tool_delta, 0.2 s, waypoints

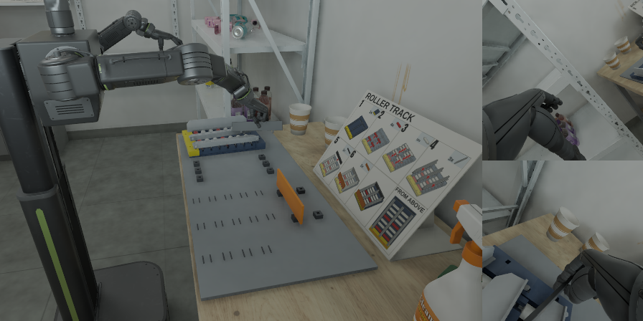R 63 462 1176, -1 100 0, 98 1 22, 0, tips -2 41 99, 17 32 100, 7 47 105, -8 36 47, -18 35 42. L -301 260 1518, 30 95 9, -91 31 -27, 81, tips 13 10 103, 18 -89 104, 3 -90 105, -11 -90 102, -24 -88 86. Base. Camera 541, 0 46 89, 100 0 0

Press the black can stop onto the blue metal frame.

R499500500t519526484i499493496m496480488r500500500l500500500 L500500500t500500500 B500500500
